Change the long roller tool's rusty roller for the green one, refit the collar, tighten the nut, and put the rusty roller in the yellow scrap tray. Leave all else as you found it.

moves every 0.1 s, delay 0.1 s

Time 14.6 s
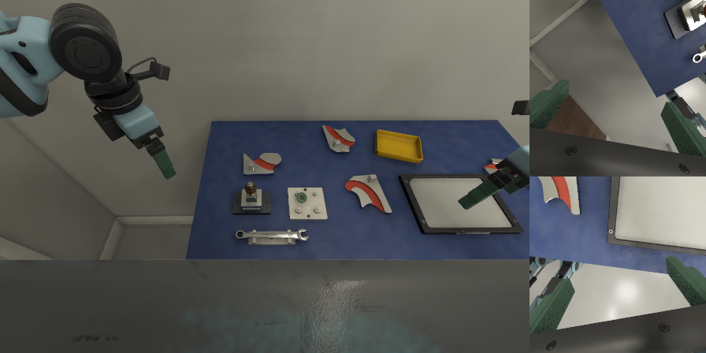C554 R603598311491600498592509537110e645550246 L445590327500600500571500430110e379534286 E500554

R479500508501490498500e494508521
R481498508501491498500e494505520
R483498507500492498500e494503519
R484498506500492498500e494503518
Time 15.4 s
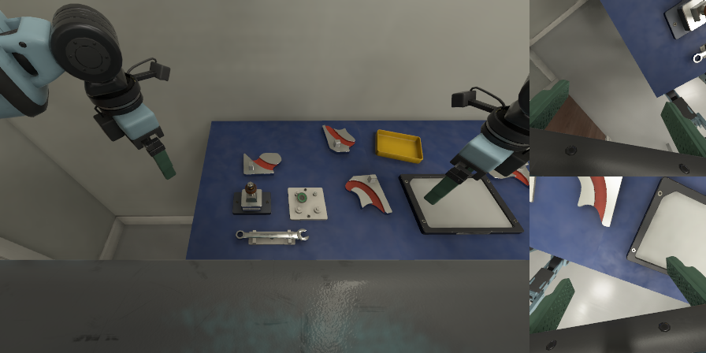C554 R588596317498600500580502561110e640553261 L445590327500600500571500430110e379534286 E500554

R494499502501497499500
R496499502501498499500
R498499501
hold
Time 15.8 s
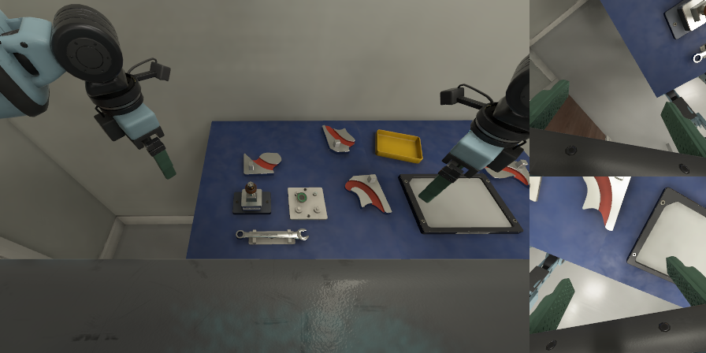C554 R586596318500600500577500563110e639553263 L445590327500600500571500430110e379534286 E500554

hold
R493501501500499500500 L506503497500503500500
R486503502500497500495 L511506495500506500496
R481504504500496500500 L515508493500509500500
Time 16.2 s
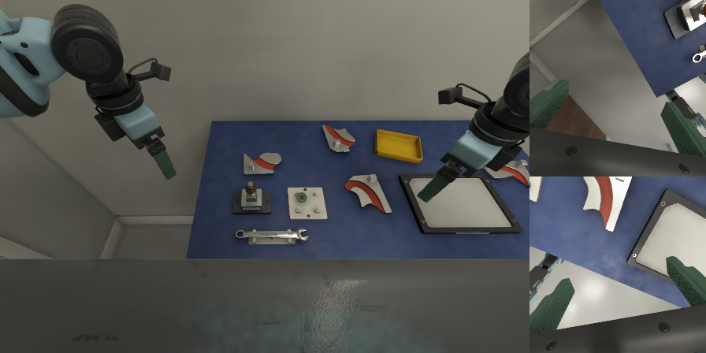C554 R584596318500600500577500564110e638554265 L447591326500600500569500428109e380535287 E500554

R478504505500495500495 L517509492500510500500
R475504505500495500500e488504521 L520510490500511500500
R474504504500494500496 L522511489500512500495
R473504505500494500500 L523511489500513500500
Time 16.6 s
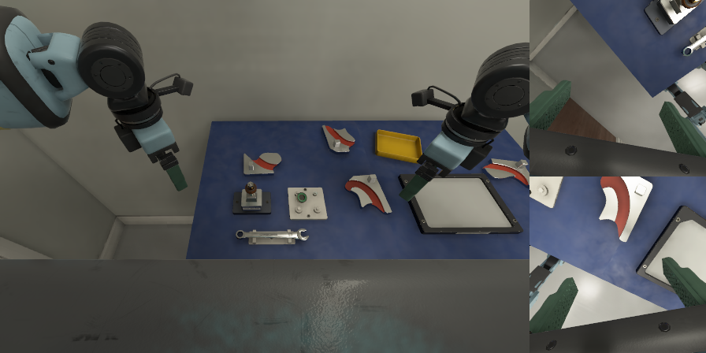C554 R573598320500600500571500571097e633557274 L456596322500600500555500416101e385537292 E500554

R472504505500494500496 L525511488500514500500
R471505505500493500500 L525513487500514500500
R470504506500493500496 L525513488500514500495e518503512
R470503506500494500500 L525513488500514499500e519503512
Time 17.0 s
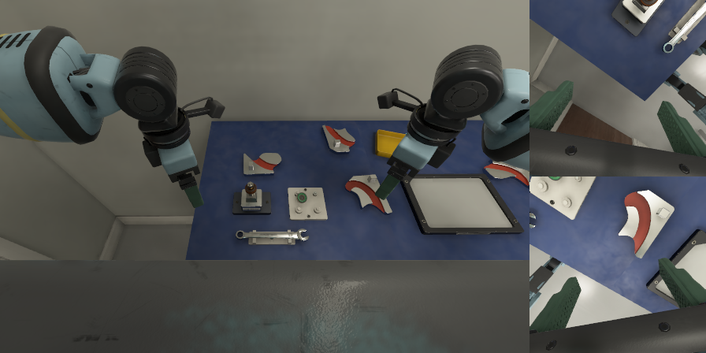C554 R562600322500600500564500577089e625560283 L465600317500600500539500408096e392539297 E500554

R471503506500494500496 L525513488500513499500
R471504505500493500500 L523513488500513500500
R472503505500494501497 L522510490501513500495
R474505504500495501500 L520510490500512500500
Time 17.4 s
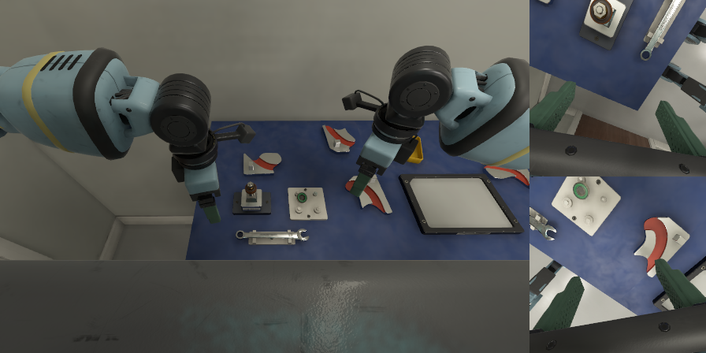C554 R549601324500600500556500583082e615562291 L476606312500600500519500402091e401541302 E500554

R477506504500495500500 L519510490500510500500
R481504503500495500500e486495512 L516508492500509500500
R484502503501496500500e491488510 L513507494500507500500
R491501502e495491505 L508504496500504500500
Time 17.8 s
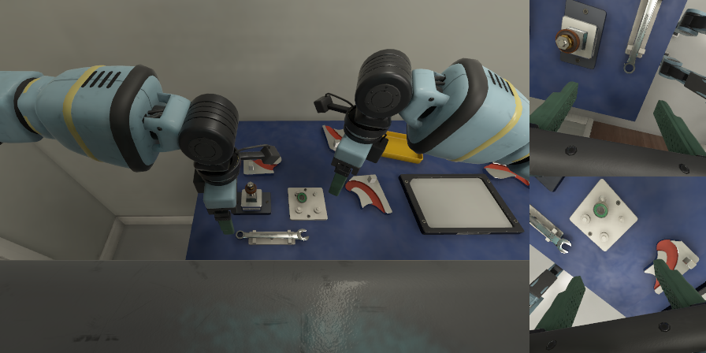C554 R540603326500600500550500586082e609561297 L483610308500600500504500400091e408544305 E500554

R497500501500500500497
R500500500
hold
hold
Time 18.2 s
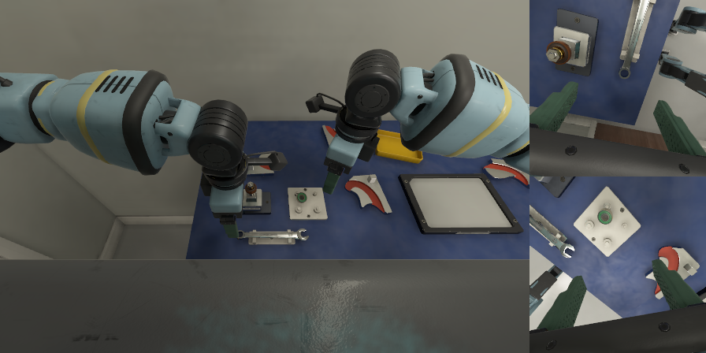C554 R538603326500600500550500587079e608560297 L485611308500600500502500400091e409544306 E500554

hold
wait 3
R501500501
hold
R500500500
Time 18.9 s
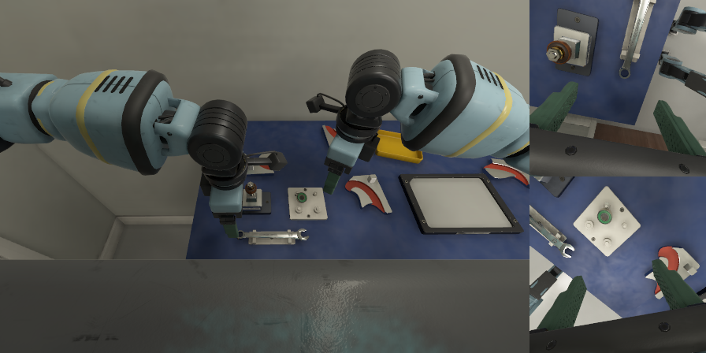C554 R538603326500600500550500587079e609560297 L485611308500600500502500400091e409544306 E500554

hold
L500500500500500500493
L503502499
L506505498500500500490
L509507498
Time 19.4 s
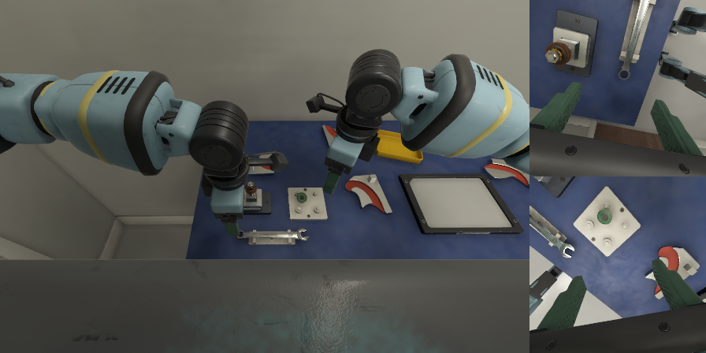C554 R538603326500600500550500587079e609560297 L486612307500600500502500400076e410545306 E500554

L510509498500501499490
L511511497
L512513497500500500489
L512514498
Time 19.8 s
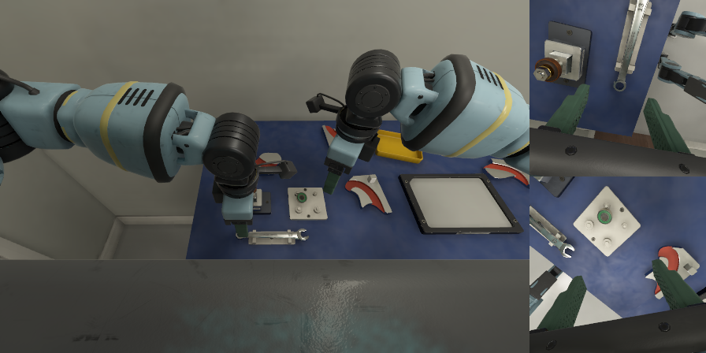C554 R538603326500600500550500587079e608560297 L491616306500600500501500400055e415548307 E500554

L511514498500500500488
L511515498500501500500
L510516498500501500489
L508517498
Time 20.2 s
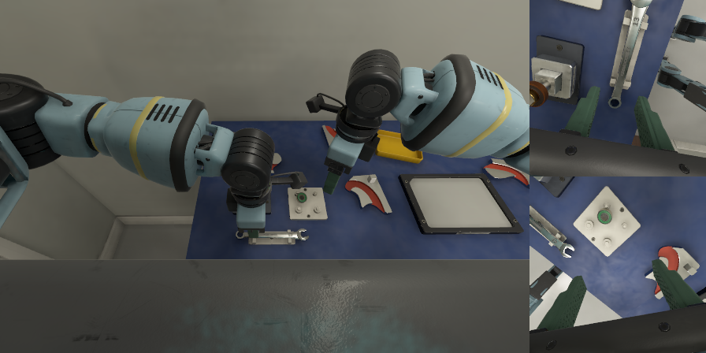C554 R538603326500600500550500587079e608560297 L495623306500600500500500400031e420552308 E500554

L507517498e508507501
L506517499
L504516499
L503515499
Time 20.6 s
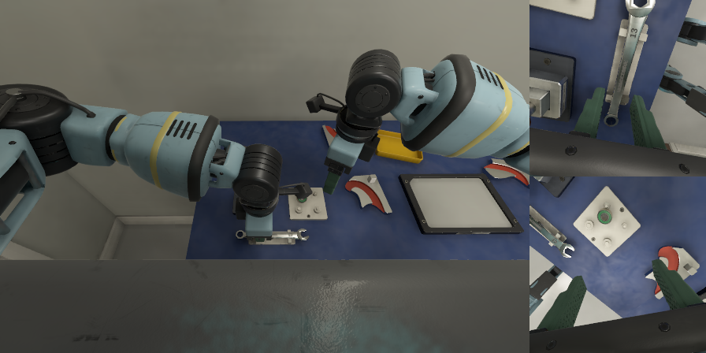C554 R538603326500600500550500587079e608560297 L498631305500600500500500400031e423556309 E500554

L502514500
L501513500
L500510500
L500505500
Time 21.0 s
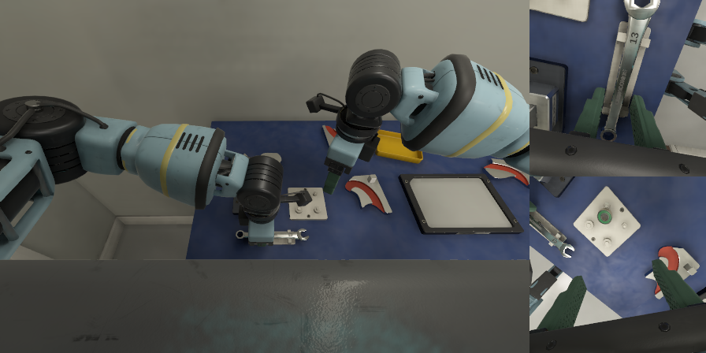C554 R538603326500600500550500587079e608560297 L499636305500600500500500400031e424559308 E500554

hold
hold
L500501500500500500490
L500501500500500500482
L500501500
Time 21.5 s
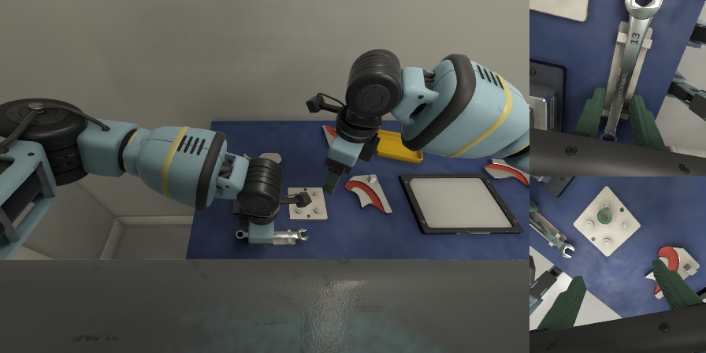C554 R538603326500600500550500587079e608560297 L499636305500600500500500400013e425560308 E500554

hold
hold
L500500500500500500486
hold
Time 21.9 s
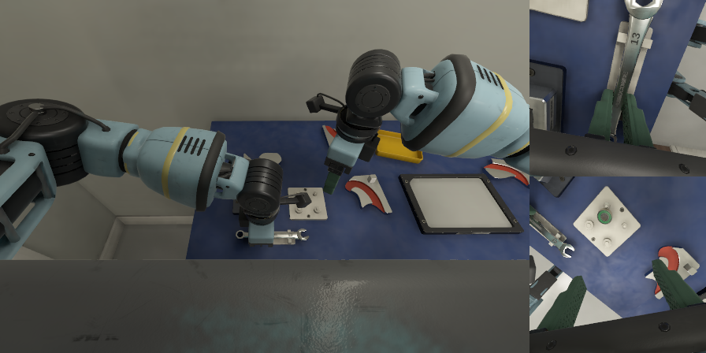C554 R538603326500600500550500587079e608560297 L499636305500600500500500400013e425560308 E500554

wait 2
R497500501500499500497 L500496500
R495501503500497500493 L500492500
R494501503500497500500 L499489501
R493501503500497500495 L499488501
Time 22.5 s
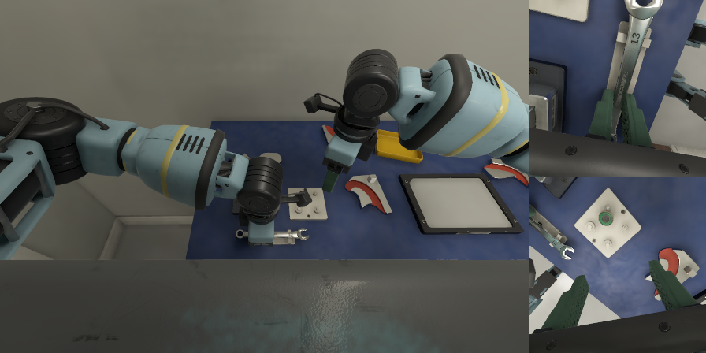C554 R536603327500600500547500588072e607560298 L498634305500600500500500400012e424558308 E500554

R492501504500496500500 L499487500
R492502505500496500494 L498486499
R492502505500496500500 L497485499
R491502505500495500494 L496485499
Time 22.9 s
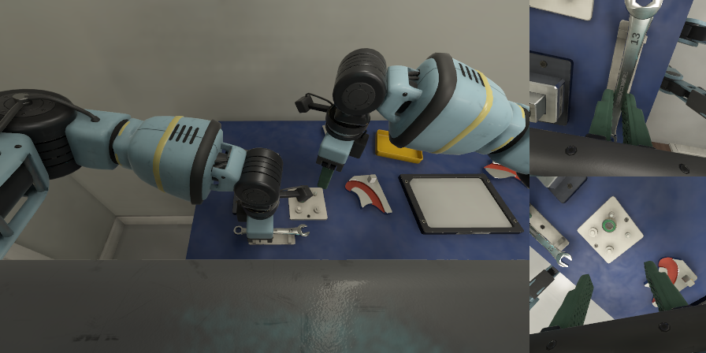C554 R533604329500600500542500591061e603561300 L498628305500600500500500400012e422555309 E500554

R490502505500495500500 L493485499
R490502505500495500493 L491485499
R489503505500495500500 L489486499e488488499
R488503505501495501494 L486488500e486488498
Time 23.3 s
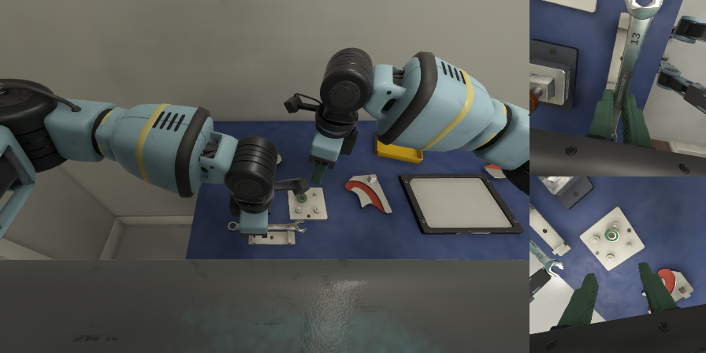C554 R528605331500600499535500594048e599561302 L494621304500600500500500400012e418551308 E500554

R488503505501495501500 L483491500
R488502506500494500493 L482492501
R488502507500494500500 L481494501
R489502507500494500493 L481495502
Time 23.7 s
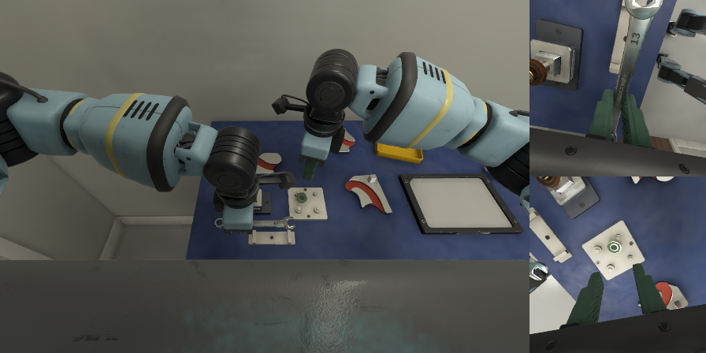C554 R524606333500600500527500596035e594561304 L487618304500600500500500400012e410548306 E500554

R489503506500494500500 L481496503
R488502506500495500500 L481497503
R488502506500495500500 L481498503500498500500
R488503506500494500500 L481499504500496500500
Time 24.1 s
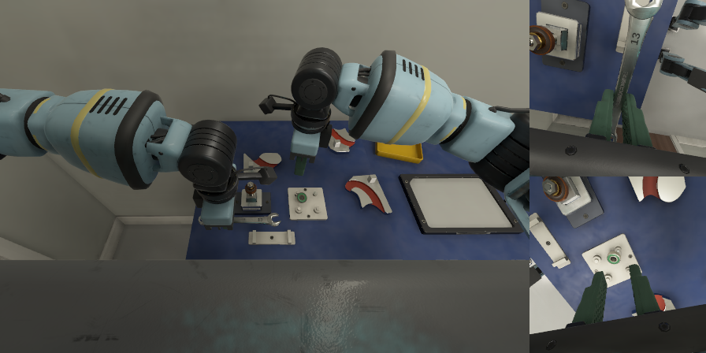C554 R518607336500600500518500598028e589561306 L478616305500600500501500400012e402547303 E500554

R488503505500494500500 L482500505500494500500
R489503505501495500497 L482501505500493500500
R489503505501495500500 L483501506500493500500
R489503505500495500500 L484500507500494500500
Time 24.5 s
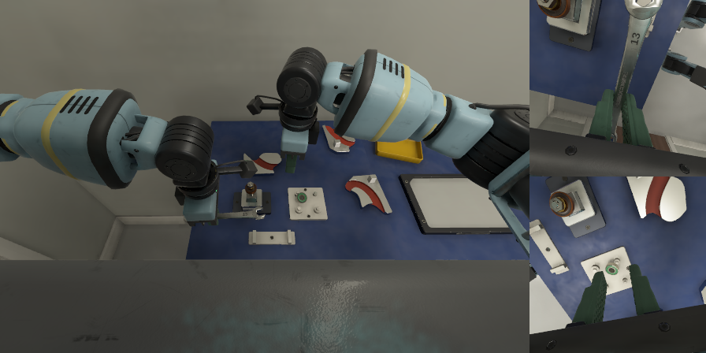C554 R514608338500600500511500599025e583561308 L471617307500600500510500400012e395547299 E500554

R489502505500495500500 L485500508500494500500e488496493
R490502505500495500500 L486501508500494500500
R491501505500496500500 L488501509500494500500
R492501505500496500500 L490501510500495500500
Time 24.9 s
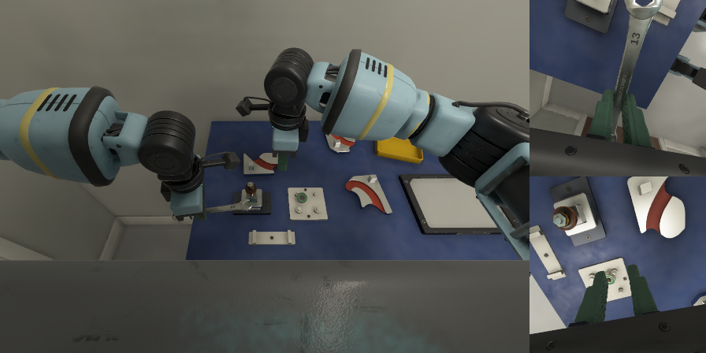C554 R509609340500600500503500600025e579561309 L464617311500600500519500402012e390546295 E500554

R492502505500496500500 L493501511500496500500
R493502505500497500500 L495502511500496500500
R494501504500497500500 L499502510500496500500
R495501503501497500500 L501502509500496500500
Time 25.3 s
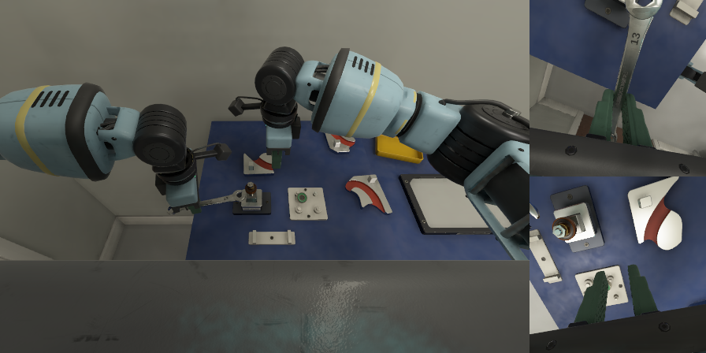C554 R506610342500600499498501600025e575561309 L462618315500600500525500403012e389546295 E500554

R497501501
L501500502
hold
hold
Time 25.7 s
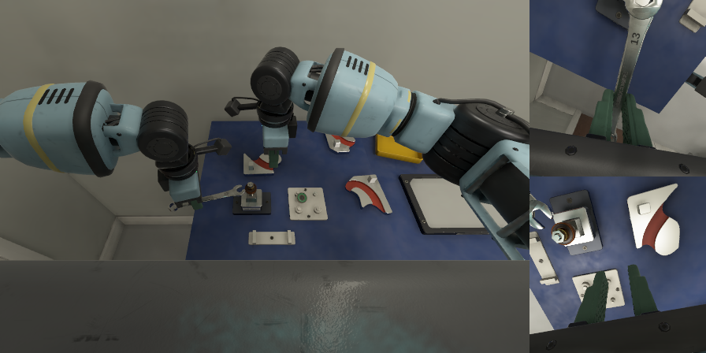C554 R505610343500600500496500600025e574561309 L462618317500600500528500404012e390547295 E500554

L501499500
L503499500
L504499502
L505498502
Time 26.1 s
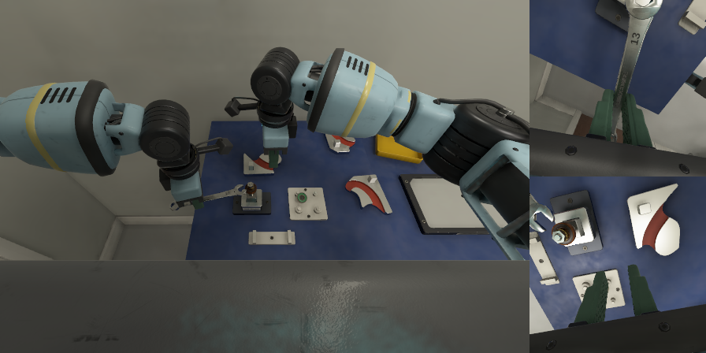C554 R505610343500600500496500600025e574561309 L463618318500600500528500404012e391547296 E500554

L505498502
L504499501
hold
hold
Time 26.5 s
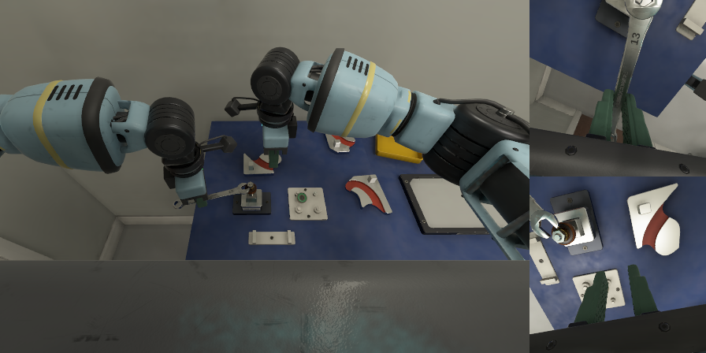C554 R505610343500600500496500600025e574561309 L465617318500600500528500404012e392547297 E500554

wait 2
L501500501
hold
L502500502
L502500502
L503499501
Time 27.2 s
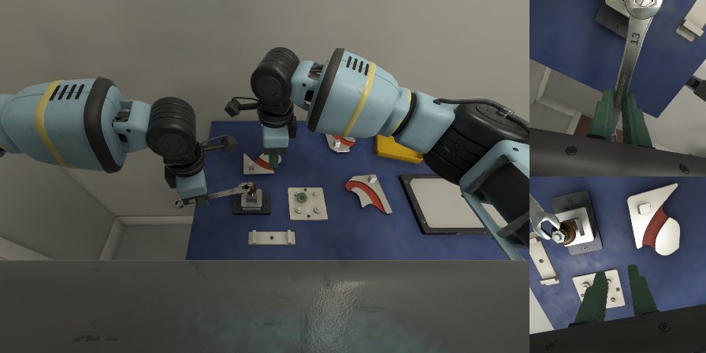C554 R505610343500600500496500600025e574561309 L465617319500600500528500404012e393547297 E500554

hold
L502500501
L502500501
L503500501
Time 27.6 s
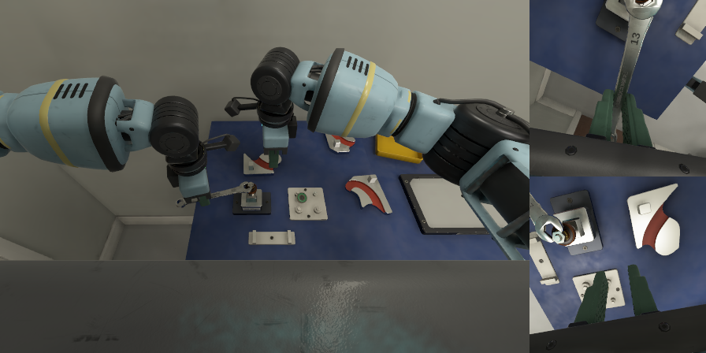C554 R505610343500600500496500600025e574561309 L466617319500600500528500404012e393547298 E500554

L503499502
hold
L502500502
L503500502
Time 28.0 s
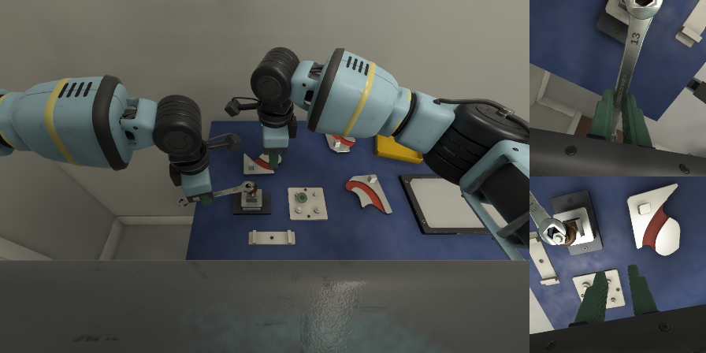C554 R505610343500600500496500600025e574561309 L467617320500600500528500404012e394547299 E500554

L503500502
L503499502
L503499502
hold
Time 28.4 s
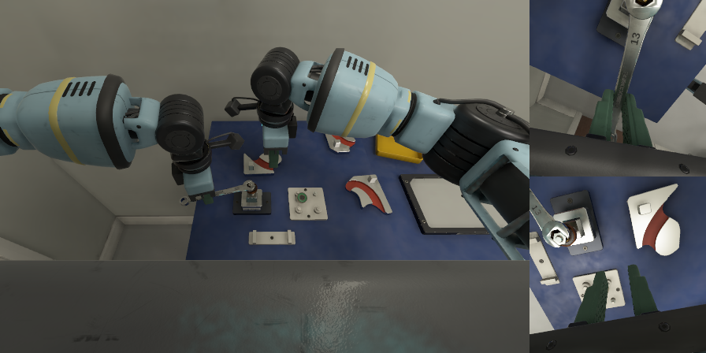C554 R505610343500600500496500600025e574561309 L468617320500600500528500404012e396547299 E500554

hold
hold
L500500499
L501500498500498500500
L501501496500495500500
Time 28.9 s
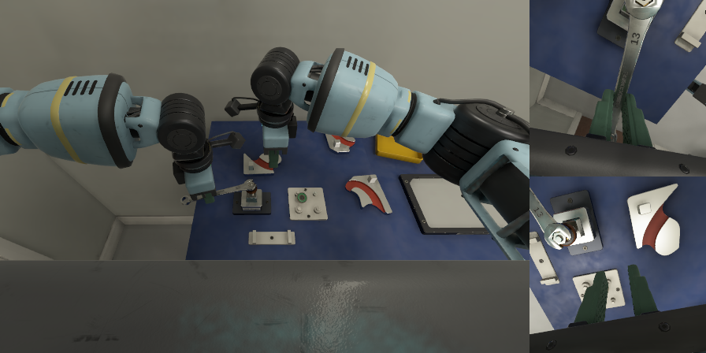C554 R505610343500600500496500600025e574561309 L468617320500600500528500404012e396547299 E500554

L502501495500494500500
L502501495500495500500
L501500497500497500500
hold
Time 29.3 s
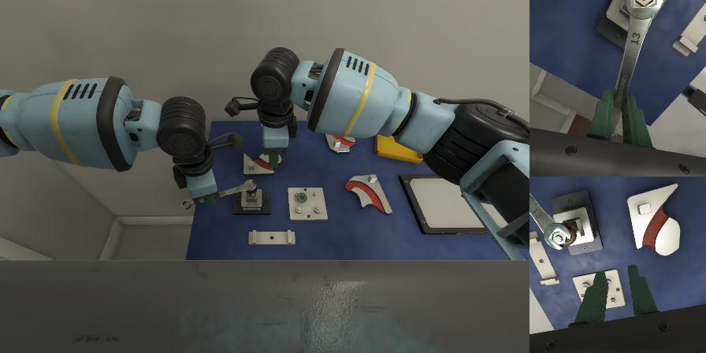C554 R505610343500600500496500600025e574561309 L469617319501600501536500407012e395547299 E500554

hold
hold
L501500499500498500500
L501500498500497500500
L502500497500497500500
